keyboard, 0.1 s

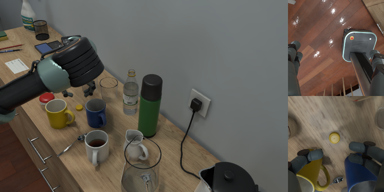R -226 682 795, 0 100 0, 97 0 25, 43, tips 0 -31 130, 12 29 130, -12 29 130. L -963 614 746, 0 100 0, 100 0 -6, 126, tips 0 75 145, 12 -74 147, -12 -74 147. Camera 755, 4 64 77, 100 -7 0

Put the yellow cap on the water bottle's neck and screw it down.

R> a1 f15
